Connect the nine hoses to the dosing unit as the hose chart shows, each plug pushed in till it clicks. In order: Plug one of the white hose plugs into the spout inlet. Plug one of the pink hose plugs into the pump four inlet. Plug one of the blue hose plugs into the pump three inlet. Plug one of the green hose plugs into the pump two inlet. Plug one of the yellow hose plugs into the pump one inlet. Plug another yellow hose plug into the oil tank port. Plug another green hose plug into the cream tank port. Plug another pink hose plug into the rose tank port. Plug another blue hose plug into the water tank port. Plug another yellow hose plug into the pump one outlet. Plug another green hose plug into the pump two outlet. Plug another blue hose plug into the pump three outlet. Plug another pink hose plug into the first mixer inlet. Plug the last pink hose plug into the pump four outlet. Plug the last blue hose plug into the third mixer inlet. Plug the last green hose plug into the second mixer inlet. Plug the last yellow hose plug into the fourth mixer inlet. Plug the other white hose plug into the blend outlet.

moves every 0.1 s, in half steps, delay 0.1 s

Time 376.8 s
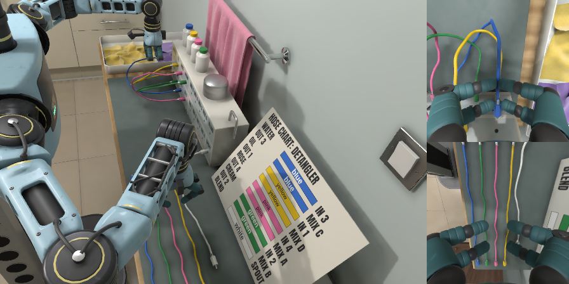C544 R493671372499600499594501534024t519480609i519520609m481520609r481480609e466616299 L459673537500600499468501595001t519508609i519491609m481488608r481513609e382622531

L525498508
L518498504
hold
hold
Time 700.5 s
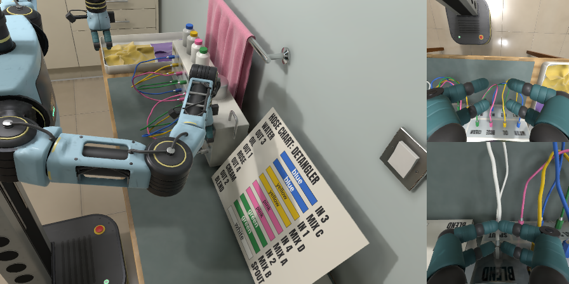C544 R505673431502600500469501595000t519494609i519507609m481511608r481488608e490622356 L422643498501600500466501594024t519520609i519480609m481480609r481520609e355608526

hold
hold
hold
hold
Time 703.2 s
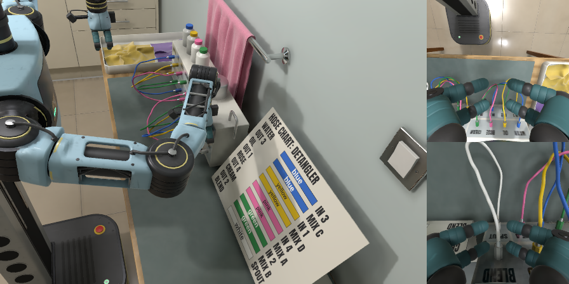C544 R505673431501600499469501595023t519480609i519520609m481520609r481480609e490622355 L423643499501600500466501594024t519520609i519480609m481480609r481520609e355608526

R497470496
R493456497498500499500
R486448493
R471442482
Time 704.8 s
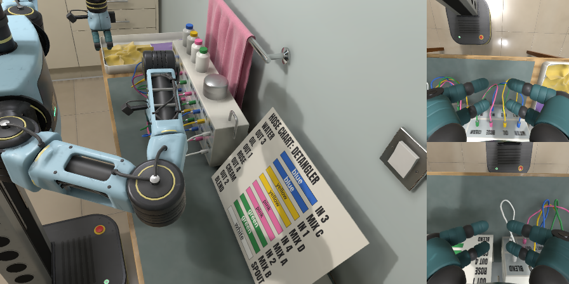C544 R480652407502600499466502594023t519480609i519520609m481520609r481480609e488613332 L423643498501600500466501594024t519520609i519480609m481480609r481520609e355608526

hold
hold
R498494486t500491504i500509504m500509504r500491504 Lt500509504i500491504m500491504r500509504
R497488470t500480516i500523519m500522519r500478519 Lt500520516i500478519m500478519r500522519
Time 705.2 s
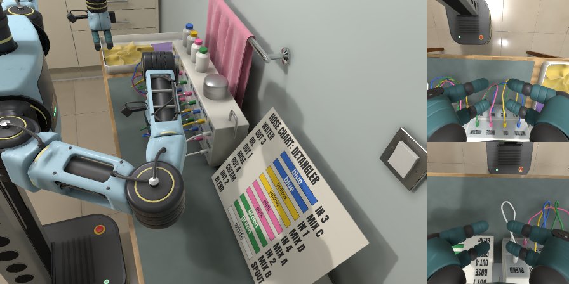C544 R479652406501600499466502594023t519480609i519520609m481520609r481480609e488613332 L423643499501600500466501594024t519520609i519480609m481480609r481520609e355608526

R496482454t500469521i500535521m500535521r500466521 Lt500531521i500470521m500470521r500530521
R496478443t500464516i500538516m500538516r500463516 Lt500536516i500463516m500462516r500538516
R494474429t500475508i500526507r500474507 Li500473507m500473507r500527507
R493472417499502502500i500515501m500515501r500485501
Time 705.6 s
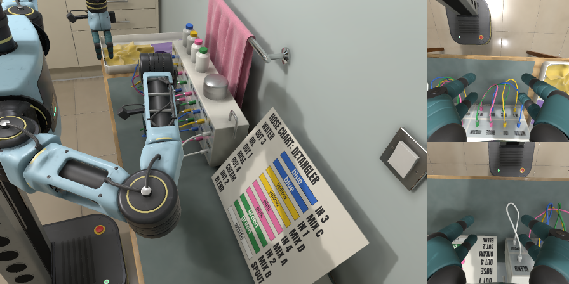C544 R479650400501600499466501594086t519449630i519551630m481551630r481449630e486612326 L423643498501600500466501594084t519551630i519451630m481451629r481549630e355608526

R491472403t500495500m500506500 Lt500505500i500493500m500493500r500507500
R490476391
R489480384
R488484381r500499500
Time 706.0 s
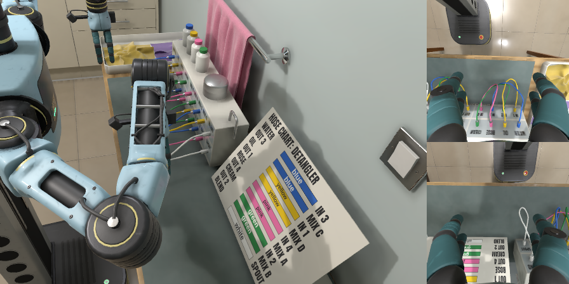C544 R478645385501600499466501594112t519435632i519566631m481566631r481435631e477611311 L423643498501600500466501594112t519566631i519435631m481434631r481566631e355608526

R491486385
R492488392
R494490406
R493494421
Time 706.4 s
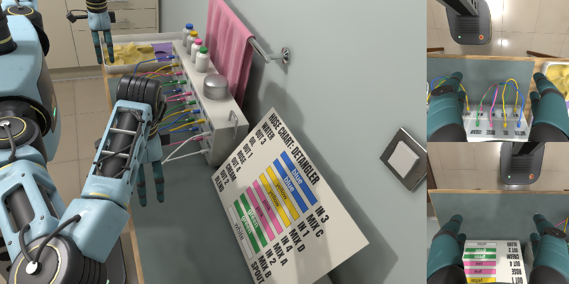C544 R476643365501600500466501594112t519434631i519566631m481566631r481434631e459610294 L423643498501600500466501594112t519566631i519434631m481434631r481566631e355608526

R494498437
R495500451
R497498470
hold
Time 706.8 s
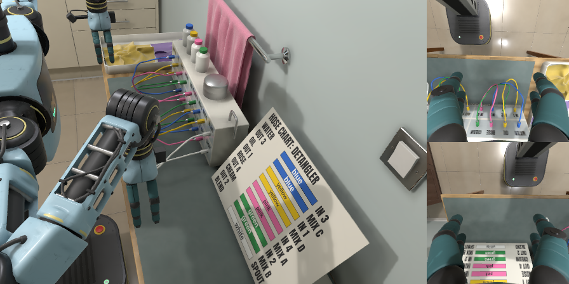C544 R475642353501600499466501594112t519434631i519566631m481566631r481434631e445609287 L423643498501600500466501594112t519566631i519434631m481434631r481566631e355608526

hold
R498500499
hold
hold
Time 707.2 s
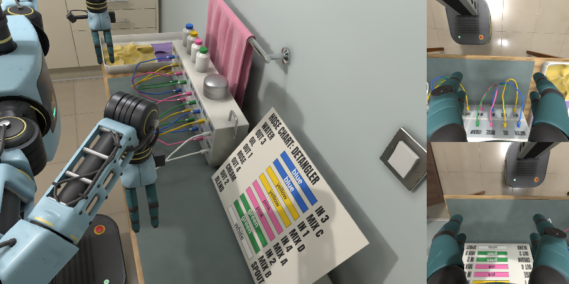C544 R475642352501600499467501594112t519434631i519566631m481566631r481434631e443609286 L423643498501600500466500594112t519566631i519434631m481434631r481566631e355608526

hold
hold
hold
hold
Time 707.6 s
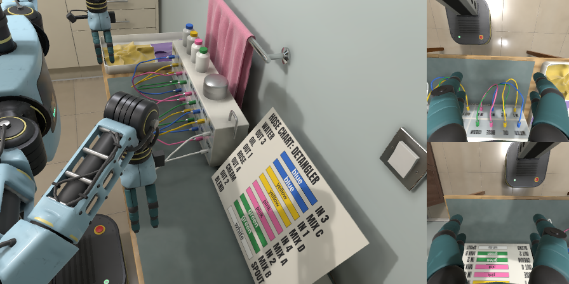C544 R475642352501600499467502594112t519434631i519566631m481566631r481434631e443609286 L423643498501600500466500594112t519566631i519434631m481434631r481566631e355608526

hold
hold
hold
hold
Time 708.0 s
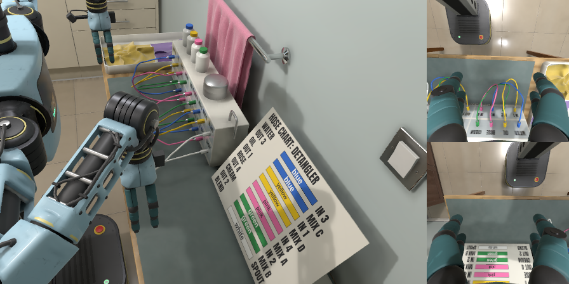C544 R475642352501600499467502594112t519434631i519566631m481566631r481434631e443609286 L423643498501600500466500594112t519566631i519434631m481434631r481566631e355608526

done
